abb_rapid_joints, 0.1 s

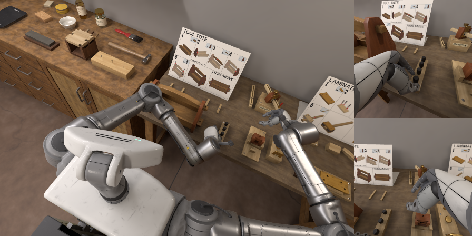R joints 46 88 -44 114 79 -41 67, 661 -372 1058, 11 55 -83, 98 -19 1, 19, tips 15 26 134, 17 75 135, 7 47 80, -11 43 71. L joints 82 5 -91 103 32 -100 166, 547 -228 915, 34 -45 -83, -80 -60 -1, 15, tips 15 -29 134, 16 -73 135, 7 -47 81, -11 -43 71. Torso joints 690. Base. Camera -10 -150 1815, 52 16 -84, 43 -90 10
T_ROB_R: MoveAbsJ [46.2,88.5,-43.5,114.3,79.5,-41.0,66.9], vmax, fine, tool0;
T_ROB_R: g_MoveTo 18.7;
T_ROB_R: Set_thumb [14.6,26.2,133.7];
T_ROB_R: Set_index [16.6,75.3,135.4];
T_ROB_R: Set_middle [6.7,46.9,79.9];
T_ROB_R: Set_ring [-11.1,43.4,71.3];
T_ROB_L: MoveAbsJ [82.3,4.9,-91.1,103.5,31.9,-100.5,166.1], vmax, fine, tool0;
T_ROB_L: g_MoveTo 15.1;
T_ROB_L: Set_thumb [15.0,-28.6,134.1];
T_ROB_L: Set_index [16.5,-72.8,135.5];
T_ROB_L: Set_middle [6.8,-47.0,80.5];
T_ROB_L: Set_ring [-10.8,-43.2,71.3];
Set_torso [690.4];
Set_base [0.0,0.0,0.0];

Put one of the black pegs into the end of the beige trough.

T_ROB_R: g_MoveTo 18.6;
T_ROB_R: Set_thumb [14.0,26.3,133.4];
T_ROB_R: Set_index [16.4,74.8,135.6];
T_ROB_R: Set_middle [6.5,46.3,80.1];
T_ROB_R: Set_ring [-11.1,43.3,71.4];
T_ROB_L: MoveAbsJ [82.0,4.8,-91.4,103.4,31.6,-100.4,166.2], vmax, fine, tool0;
T_ROB_L: g_MoveTo 4.6;
T_ROB_L: Set_thumb [15.5,-34.3,134.1];
T_ROB_L: Set_index [16.4,-66.0,135.4];
T_ROB_L: Set_middle [6.8,-47.1,80.7];
T_ROB_L: Set_ring [-10.8,-43.2,71.4];
